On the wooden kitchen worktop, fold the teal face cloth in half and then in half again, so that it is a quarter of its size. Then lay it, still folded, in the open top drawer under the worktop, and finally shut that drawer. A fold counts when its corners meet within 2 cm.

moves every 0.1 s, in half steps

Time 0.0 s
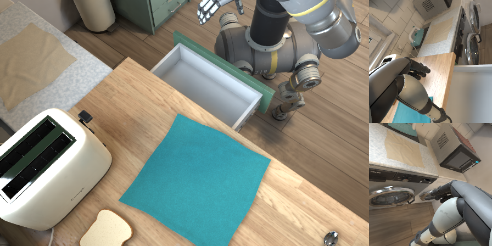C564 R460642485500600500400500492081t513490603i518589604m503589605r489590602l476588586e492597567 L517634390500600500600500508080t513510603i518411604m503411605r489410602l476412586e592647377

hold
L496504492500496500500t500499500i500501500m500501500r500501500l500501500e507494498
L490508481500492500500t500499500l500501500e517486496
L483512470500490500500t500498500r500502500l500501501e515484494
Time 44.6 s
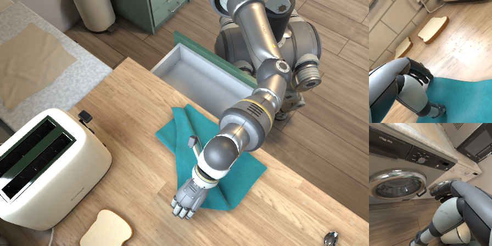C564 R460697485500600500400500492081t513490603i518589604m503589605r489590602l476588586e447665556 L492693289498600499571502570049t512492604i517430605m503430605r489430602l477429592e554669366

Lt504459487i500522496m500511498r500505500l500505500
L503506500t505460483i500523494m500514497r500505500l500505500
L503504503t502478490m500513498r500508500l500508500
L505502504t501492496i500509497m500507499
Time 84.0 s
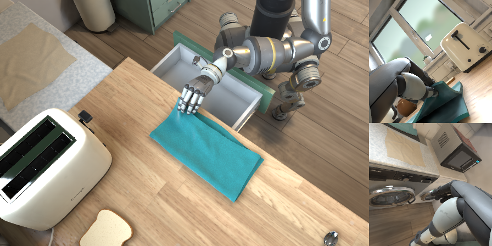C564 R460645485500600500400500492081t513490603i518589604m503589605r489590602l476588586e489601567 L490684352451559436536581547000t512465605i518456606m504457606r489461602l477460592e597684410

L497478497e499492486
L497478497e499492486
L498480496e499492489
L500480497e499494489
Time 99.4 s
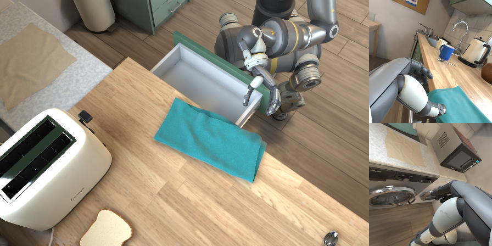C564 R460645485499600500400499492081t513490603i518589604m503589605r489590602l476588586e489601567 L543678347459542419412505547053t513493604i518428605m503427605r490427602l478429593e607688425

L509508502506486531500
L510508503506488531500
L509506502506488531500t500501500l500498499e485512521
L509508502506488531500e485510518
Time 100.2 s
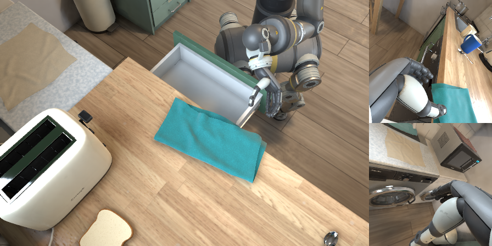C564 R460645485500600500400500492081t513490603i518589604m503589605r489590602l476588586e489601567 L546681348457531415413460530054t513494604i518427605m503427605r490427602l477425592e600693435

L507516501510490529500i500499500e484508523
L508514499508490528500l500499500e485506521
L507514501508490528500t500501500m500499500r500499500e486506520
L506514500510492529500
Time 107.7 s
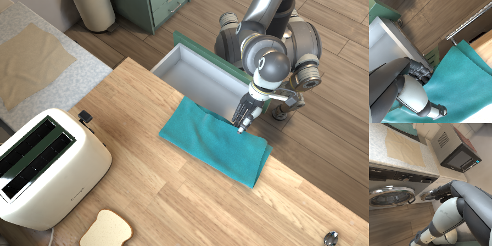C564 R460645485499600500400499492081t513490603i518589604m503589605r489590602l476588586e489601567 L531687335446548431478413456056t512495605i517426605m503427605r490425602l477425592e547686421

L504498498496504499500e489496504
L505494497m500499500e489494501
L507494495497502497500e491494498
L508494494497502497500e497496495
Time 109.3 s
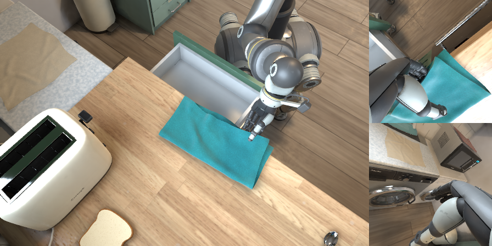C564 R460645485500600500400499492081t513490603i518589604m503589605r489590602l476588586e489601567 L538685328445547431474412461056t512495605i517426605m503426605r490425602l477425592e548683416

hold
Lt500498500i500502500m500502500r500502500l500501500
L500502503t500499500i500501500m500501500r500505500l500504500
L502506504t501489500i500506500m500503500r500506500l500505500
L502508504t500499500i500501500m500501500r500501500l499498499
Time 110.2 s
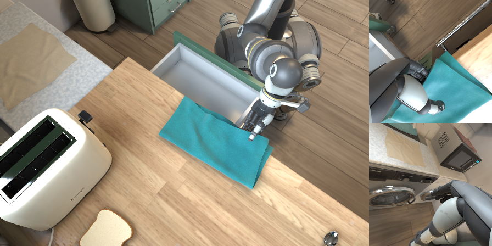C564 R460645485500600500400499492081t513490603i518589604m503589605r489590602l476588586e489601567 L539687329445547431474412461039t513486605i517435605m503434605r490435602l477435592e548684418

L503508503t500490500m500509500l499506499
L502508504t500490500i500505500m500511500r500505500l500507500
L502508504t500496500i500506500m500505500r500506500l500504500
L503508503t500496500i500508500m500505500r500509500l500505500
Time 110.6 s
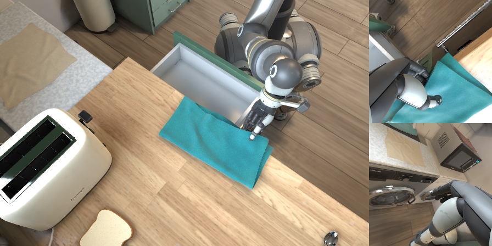C564 R460645485500600500400499492081t513490603i518589604m503589605r489590602l476588586e489601567 L539689330445547431474412461022t513477605i517442605m503444605r490441602l477441592e548685419

L502508501t500496500i500505500m500505500r500505500l500505500
L500508503i500506500m500505500r500506500l500506500
L500506503498500499500t500495500i500506500m500505500r500505500l500506500
Lt499495500m500505500r500506500l500506500
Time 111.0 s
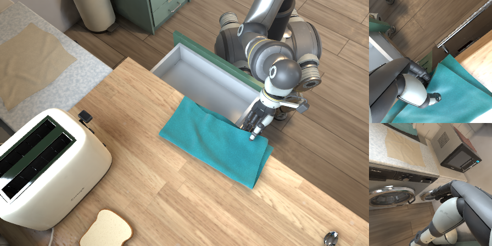C564 R460645485500600500400500492081t513490603i518589604m503589605r489590602l476588586e489601567 L539690330445547431473412461009t513472605i517450606m503450605r490450602l477449592e548686420

Lt499495500i500506500m500505500r500506500l500506500
Lt500494500i500506500m500506500r500506500l500506500
Lt500494500i500506500m500506500r500506500l500506500
L500494500t500494500i500507499m500506500r500506500l500506500
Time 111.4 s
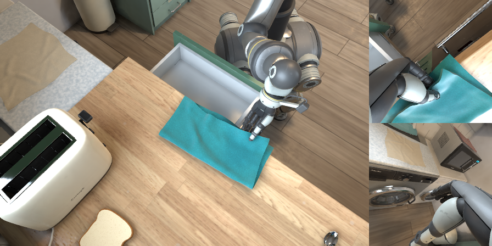C564 R460645485500600500400499492081t513490603i518589604m503589605r489590602l476588586e489601567 L539690330445547431473412461001t512469606i518455606m503456606r490457603l477456592e548686420

L500488497500498503500t500491499i500508498m500506499r500505499l500505499
L498484496t501484495i499509497m500504498
L498484496502498501500t504467485i498518492m501509495
L497480495503498503500t508452470i496526485m502515491r500501500
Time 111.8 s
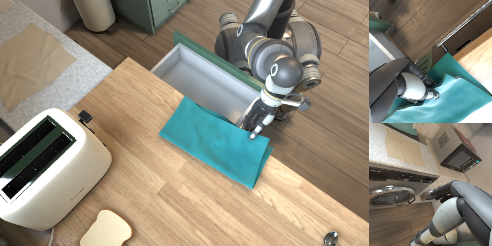C564 R460645485500600500400499492081t513490603i518589604m503589605r489590602l476588586e489601567 L539687329446547430475412460000t511467606i518457606m503457606r489461602l477460591e547685418

L495478493503496503500t509450466i496528483m502516491
L497476495e499492483
L497476495502496501500t509452467e500492484
L498478493502496504500
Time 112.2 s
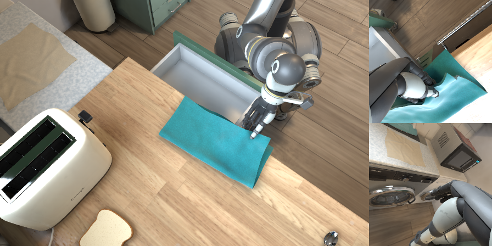C564 R460645485500600500400499492081t513490603i518589604m503589605r489590602l476588586e489601567 L538682328447547429478412458000t512465605i519457606m503458606r489462602l477460591e547682415

L496478492
L498480493502498501500
L497480495502498501500e481484489
L497484497502498501500e474482494
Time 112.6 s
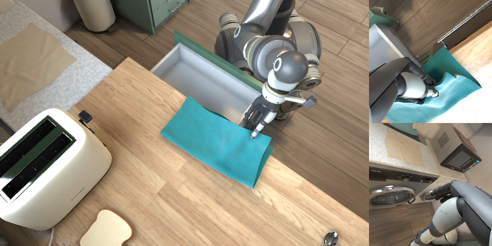C564 R460645485500600500400499492081t513490603i518589604m503589605r489590602l476588586e489601567 L537677327447547429480412457000t512465605i519457606m503458606r489462602l477460591e544680412

L497486497502498501500e478484495
Le488492495
L501498498
hold
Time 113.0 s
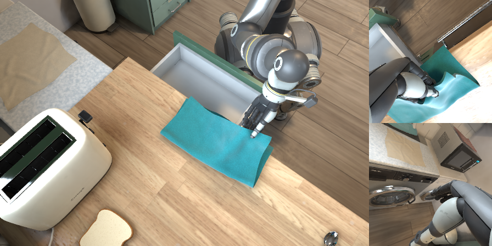C564 R460645485500600500400500492081t513490603i518589604m503589605r489590602l476588586e489601567 L537676326448547429480412456000t512465605i519457606m503458606r489462602l477460591e541678411

hold
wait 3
L503504500
L506506500499500502500
L507508501497500500500
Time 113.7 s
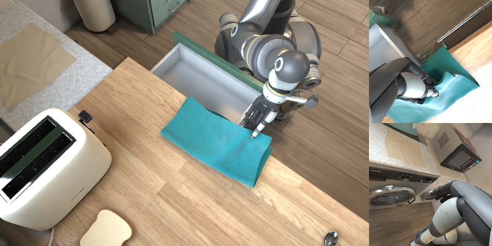C564 R460645485500600500400499492081t513490603i518589604m503589605r489590602l476588586e489601567 L538677326447547429481412457000t512465605i519457606m503458606r489462602l477460591e541678411

L509510502
L512512502498500499500
L512512502
L510514501498500499500
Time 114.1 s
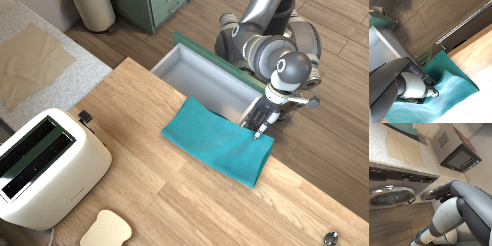C564 R460645485500600500400500492081t513490603i518589604m503589605r489590602l476588586e489601567 L540679327448546428480412458000t512465605i519457606m503458606r489462602l477460591e542679413

L509516502497500500500
L509516502497502500500
L509516502
L510516501498500499500
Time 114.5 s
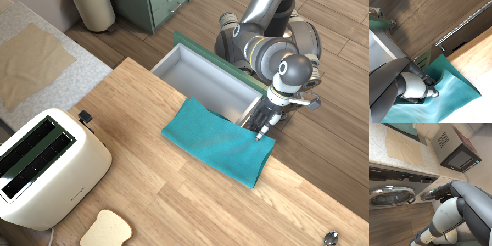C564 R460645485500600500400500492081t513490603i518589604m503589605r489590602l476588586e489601567 L542682327447545428479411459000t512465605i519457606m503458606r489462602l477460591e544681415

L509518502498500499500
L507518504498500499500
L507518504498502499500
L506516502
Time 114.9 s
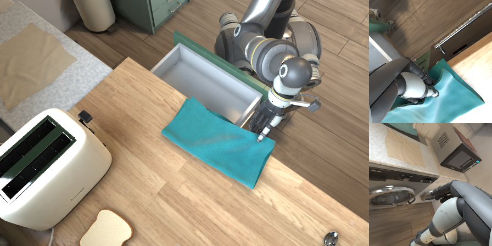C564 R460645485500600500400500492081t513490603i518589604m503589605r489590602l476588586e489601567 L544686327447545428478411461000t512465605i519457606m503458606r489462602l477460591e545683417

L504516501500500497500
L503514503500500497500
L503514503
L503512503
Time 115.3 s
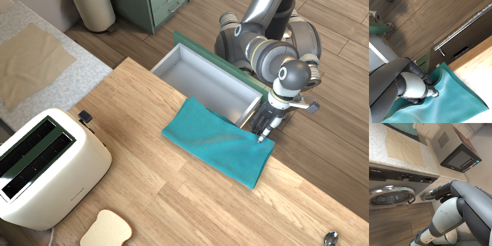C564 R460645485500600500400500492081t513490603i518589604m503589605r489590602l476588586e489601567 L545689328447545428477411461000t512464605i519457606m503458606r489462602l477460591e546684419

L502510501498500499500
hold
L500502500
hold
hold
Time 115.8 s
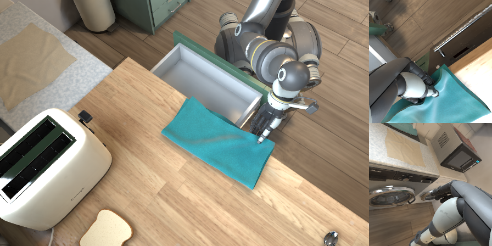C564 R460645485500600500400499492081t513490603i518589604m503589605r489590602l476588586e489601567 L545691328448545428476411462000t512464605i519457606m503458606r489462602l477460591e546684420

L501502498t507456472i496525486m502514492r500499500l500499501
L500502497t504470486i497517492m501509495
L500498494t501493497i499503498m501500498r500494500l500495500
L498494496t501498499i499502499m501501499r500497500l500497500
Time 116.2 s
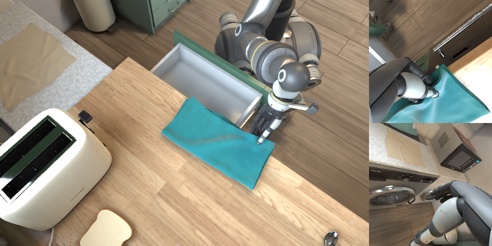C564 R460645485500600500400499492081t513490603i518589604m503589605r489590602l476588586e489601567 L545691327448545428476411462000t512465606i519456606m502456606r489459602l477457592e546684419

L498492496t501501499i499499499m501498499r500495500l499496500
L498492496t502499498i499501499m501501498r500498500l500498500
L498494496t502501498i499498499m501497499r500495500l500495500e505498494
L497494497t502499498i499500499m501499499r500498500l500498500e505498494
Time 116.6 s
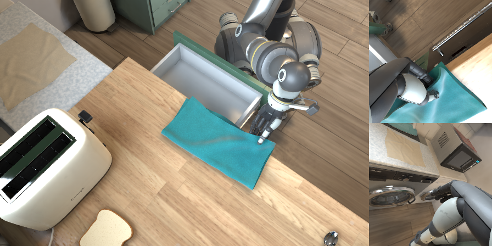C564 R460645485500600500400499492081t513490603i518589604m503589605r489590602l476588586e489601567 L544689327448545428476411462001t512468604i517454605m504454605r489454602l477453592e546684418

L498492496t501503498i500496499m501495499r500496500l500495500
L498490496t501507499i500493499m500494500r500494500l500494500
L506494505t501511499i500488499m499491501r500491500l500490500
L515500513t500511501i500489501m499490501r500490500l500492500
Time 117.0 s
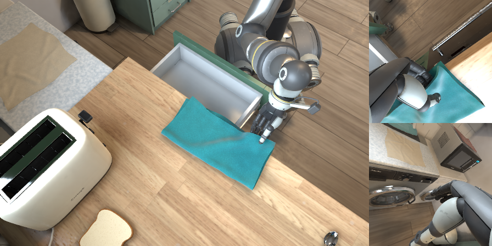C564 R460645485500600500400500492081t513490603i518589604m503589605r489590602l476588586e489601567 L545688327448545428476411462017t514476603i517445604m504446605r489447602l477445592e546683417

L521502518t499511501i500490501m500489500r500490500l500491500
L520502520t499510502i500491501m500490500r500489500l500489500
L515504523m500493500
L508502525
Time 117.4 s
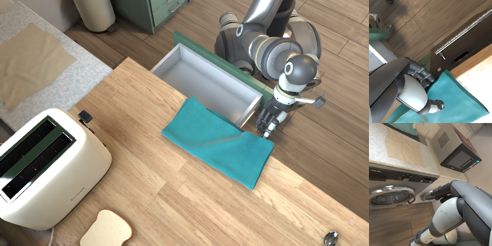C564 R460645485500600500400500492081t513490603i518589604m503589605r489590602l476588586e489601567 L549688331448545428476411462039t512487605i517435605m503435605r489435602l477433592e547685420

L498500527t500501500
L491500529
L481498531
L475500533e493508530
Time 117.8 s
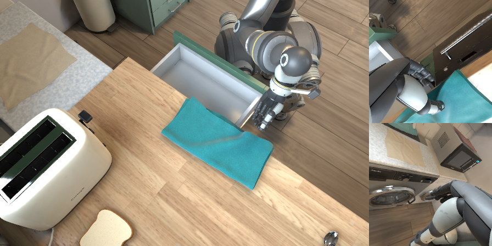C564 R460645485500600500400499492081t513490603i518589604m503589605r489590602l476588586e489601567 L546688338448545427477411462040t512487605i517434605m503435605r489434602l477433592e546686425

L473500532500502500500
L474502531
L470502532499502502500
L468500535497502500500
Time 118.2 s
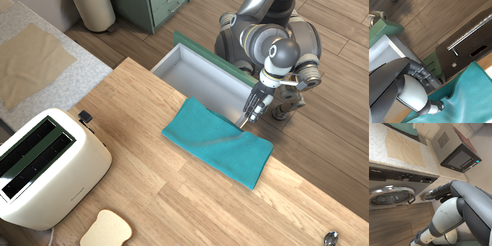C564 R460645485499600500400499492081t513490603i518589604m503589605r489590602l476588586e489601567 L540688345447544428476410462040t512487605i517434605m503435605r489434602l477433592e543688433

L466500534
L465500533498502499500
L464502530498504499500e493502536
L464504530e509508533
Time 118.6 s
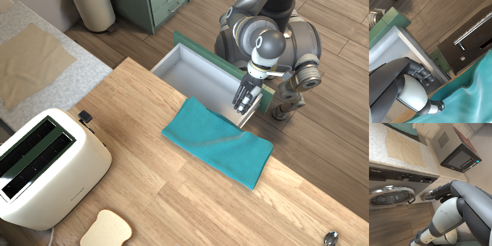C564 R460645485500600500400499492081t513490603i518589604m503589605r489590602l476588586e489601567 L533688351446544428475410464040t512487605i517434605m503435605r489434602l477433592e541688441

L464504530499502502500e520512530
L463504529499502502500e525514526
L463504526497504500500e527514520
L462502523e527512515
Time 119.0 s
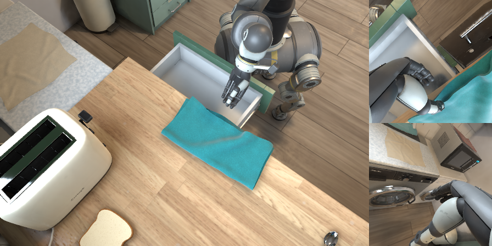C564 R460645485500600500400500492081t513490603i518589604m503589605r489590602l476588586e489601567 L525689358444543429474410466040t512487605i517434605m503435605r489434602l477433592e546691446

L464502522e526510509
L463504519500502500500e526510506
L465504517e524510502
L465504517e523508498
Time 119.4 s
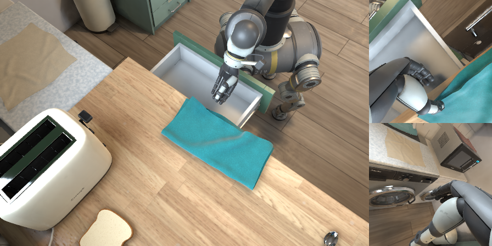C564 R460645485500600500400500492081t513490603i518589604m503589605r489590602l476588586e489601567 L517690362444543429474409466040t512487605i517434605m503435605r489434602l477433592e551693448

L466506516e524508496
L467506514e524508494
L468506513e521506491
L470506511e515504492
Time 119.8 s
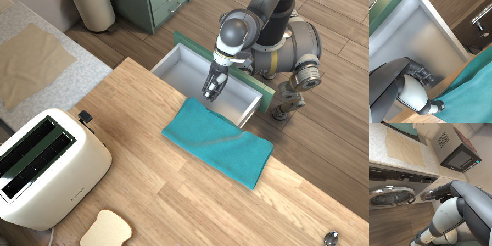C564 R460645485500600500400499492081t513490603i518589604m503589605r489590602l476588586e489601567 L510691365444543429474410466040t512487605i517434605m503435605r489434602l477433592e555694446

L473506511e502500501
L475506511e488498511
L478504508e483496511
L481504505e485498508
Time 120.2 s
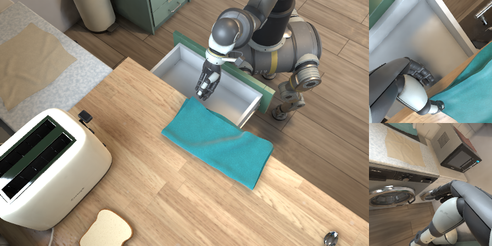C564 R460645485500600500400500492081t513490603i518589604m503589605r489590602l476588586e489601567 L505692367444543429474410466040t512487605i517434605m503435605r489434602l477433592e554694447

L487502503e491498505
hold
hold
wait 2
L495502496497502500500
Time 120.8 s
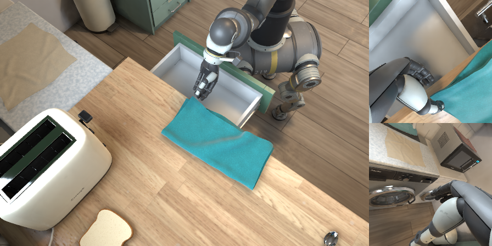C564 R460645485500600500400499492081t513490603i518589604m503589605r489590602l476588586e489601567 L503693367444543429474410466040t512487605i517434605m503435605r489434602l477433592e553694448

L492502494496504502500
L491502492496504502500
L492500491
L492500494
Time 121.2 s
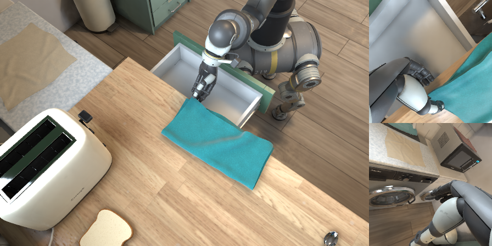C564 R460645485500600500400499492081t513490603i518589604m503589605r489590602l476588586e489601567 L502693366442540429474408469040t512487605i517434605m503435605r489434602l477433592e553694447

L492500494
L492498494
L492496491
L494494495
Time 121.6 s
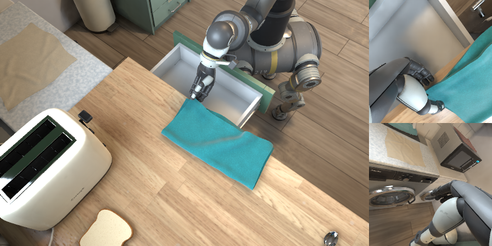C564 R460645485500600500400499492081t513490603i518589604m503589605r489590602l476588586e489601567 L500692364442540429474408469040t512487605i517434605m503435605r489434602l477433592e551693446

L495492496
L497488497
L498488499
L498488499e486496501
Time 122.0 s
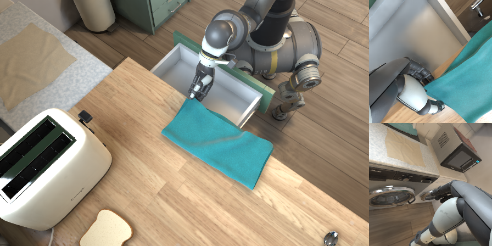C564 R460645485500600500400499492081t513490603i518589604m503589605r489590602l476588586e489601567 L499690364442540429474409469040t512487605i517434605m503434605r489434602l477433592e550692444

L498488499
L497488497
L498490496e483492501
L495492493e480492502
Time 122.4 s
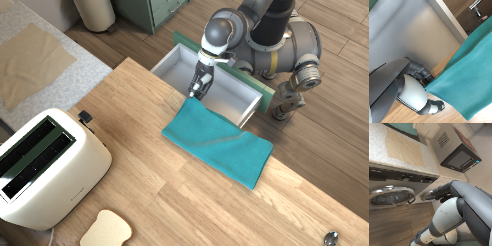C564 R460645485499600500400499492081t513490603i518589604m503589605r489590602l476588586e489601567 L499688363442540429474408469040t512487605i517434605m503434605r489434602l477433592e547691445

L492494494
L494496492
L495494491e483492499
L495496491e483492501
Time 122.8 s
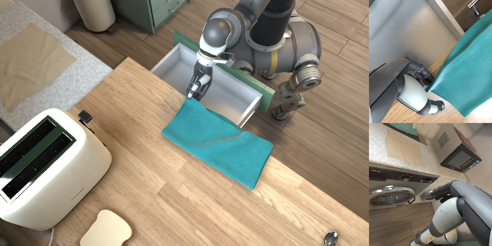C564 R460645485500600500400500492081t513490603i518589604m503589605r489590602l476588586e489601567 L498687361442540429474408469040t512487605i517434605m503434605r489434602l477433592e544690444

L495498493
hold
L500500497
hold
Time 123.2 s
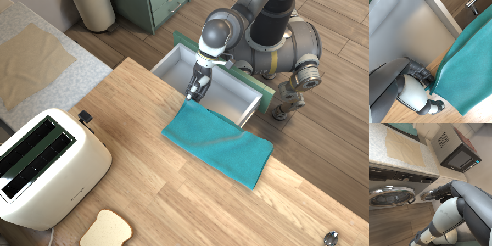C564 R460645485500600500400500492081t513490603i518589604m503589605r489590602l476588586e489601567 L497686360442540429474408469040t512487605i517434605m503434605r489434602l477433592e542689444

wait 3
L499498502
L497496500502498501500
L496494502e486494504
L499494502e484492507
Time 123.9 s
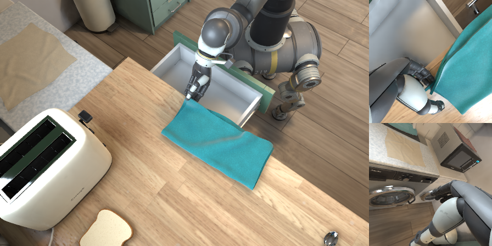C564 R460645485500600500400499492081t513490603i518589604m503589605r489590602l476588586e489601567 L497686360442540429475409468040t512487605i517434605m503434605r489434602l477433592e541689444

L499492502
L496492502
hold
L497496500
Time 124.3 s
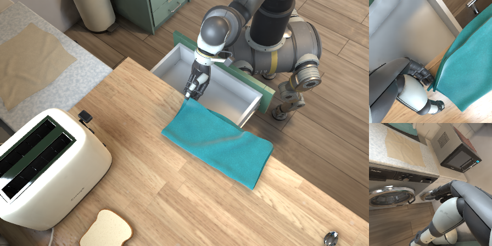C564 R460645485499600500400499492081t513490603i518589604m503589605r489590602l476588586e489601567 L496684361442540429475409468040t512487605i517434605m503434605r489434602l477433592e539688444

hold
hold
hold
hold
L500502503500500497500
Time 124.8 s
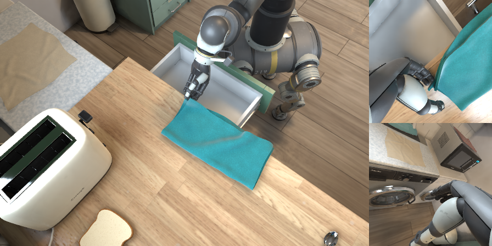C564 R460645485500600500400500492081t513490603i518589604m503589605r489590602l476588586e489601567 L496684361442540429475409468040t512487605i517434605m503434605r489434602l477433592e539687444

L500506506501500496500
L502506507503500497500
L502506507
L504508508503500497500e508504499
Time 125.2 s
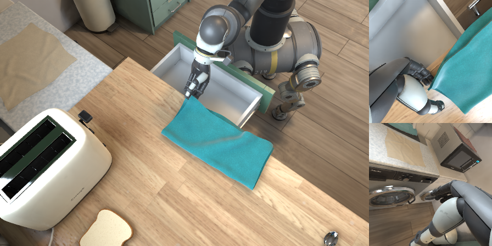C564 R460645485500600500400499492081t513490603i518589604m503589605r489590602l476588586e489601567 L496685362443542430473409467040t512487605i517434605m503434605r489434602l477433592e539688445

L504510508503500497500e514506496
L504508508504500498500e511506496
L502508507
L500508506501500498500
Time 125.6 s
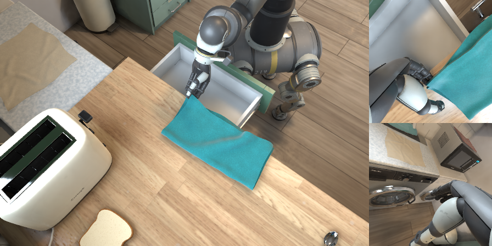C564 R460645485500600500400500492081t513490603i518589604m503589605r489590602l476588586e489601567 L497687364444545431471411465040t512487605i517434605m503434605r489434602l477433592e541689445

L502508504501500498500e514506496
L502508504
L502508501
hold
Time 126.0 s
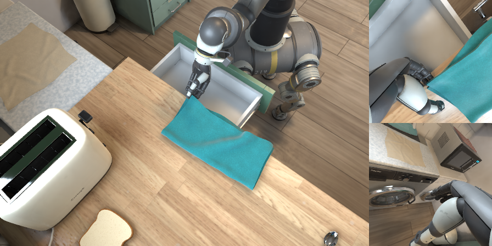C564 R460645485499600500400499492081t513490603i518589604m503589605r489590602l476588586e489601567 L497689364444546431471411465040t512487605i517434605m503434605r489434602l477433592e543690445

L502502501
hold
hold
hold
L500504500t500496500i500503500m500504500r500503500l500502500
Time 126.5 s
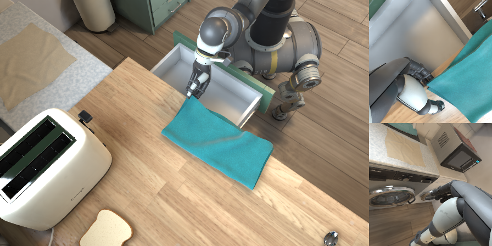C564 R460645485500600500400500492081t513490603i518589604m503589605r489590602l476588586e489601567 L497689364444546431471411465040t512487605i517434605m503434605r489434602l477433592e544690445

L502508501t501494500i500502500m500501500r500505500l500506500
L503510503500502500500t502480496i500510499m500505499r500505500e514506499
L503508503t500498500i500502500m500502500r500501500l500500499e519508495
L503506503t499500500i500503500m500505500r500503500l500501500e515506497
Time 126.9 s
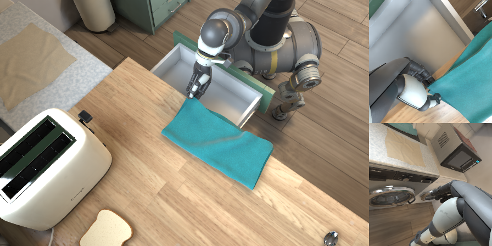C564 R460645485500600500400499492081t513490603i518589604m503589605r489590602l476588586e489601567 L498691365443546431471411465024t513476604i517440605m503439605r489439602l477437592e546691445

L503506503t499501502i500504501m500505501r500506500l500504500
L503508503i500508500m500508500r500510500l500509500
L503508503t500496500i500505500m500505500r500505500l500505500
L503506503t500495500i500505500m500506500r500505500l500505500
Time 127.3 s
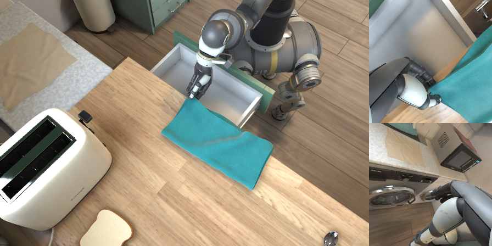C564 R460645485500600500400500492081t513490603i518589604m503589605r489590602l476588586e489601567 L499693366443545431471411465016t513475605i517446605m503446605r489447602l477444592e548692445

L503506503t500495500i500505500m500505500r500505500l500505500e513504497
Lt500495500i500505500m500505500l500505500e512504495
Lt500495500i500506500m500506500r500505500l500505500
Lt500494500i500505500m500505500r500505500l500505500
